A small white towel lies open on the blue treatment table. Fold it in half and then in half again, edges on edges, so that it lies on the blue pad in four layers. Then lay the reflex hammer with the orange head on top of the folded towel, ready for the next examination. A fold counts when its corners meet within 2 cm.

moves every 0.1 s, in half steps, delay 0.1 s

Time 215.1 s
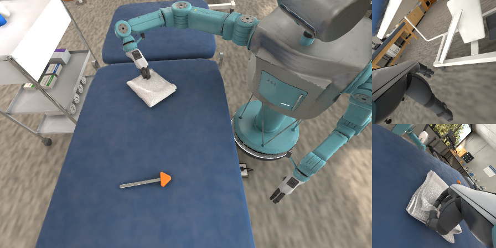C557 R444658422499600491556493417001t517535604i519560605m507543569e491612474 L605737306501600501568499574096t515512623i521394624m504394625e680680365

R503498496t501503500i501496500m500500497
R503496496504502503500t501504499i501496499m500500497
Rt500504499i500496499m500500497
Rt500504499m500501498
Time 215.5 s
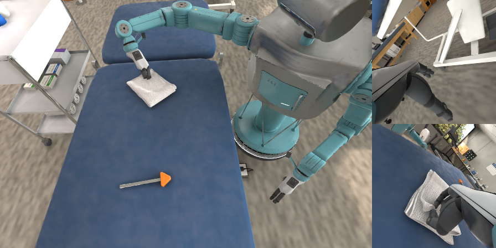C557 R444658421497600494555497417000t518538604i519556605m507543565e491612475 L605737306501600501568499574096t515512623i521394624m504394625e680680365

Rt500504499i500496500
Rt500505498m500501499
Ri501495499m500501499
Rt501506498i501495498
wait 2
R500496500i501495498
R501492504t501506497
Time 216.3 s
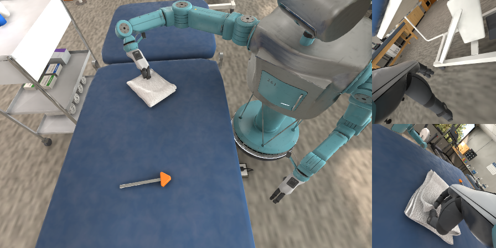C557 R444657421497600494555497417000t518539606i519555607m507545563e491612475 L605737306501600501568499574096t515512623i521394624m504394625e680680365

R502492511
R501494516i501494497
R501496516t500507497
R499500514
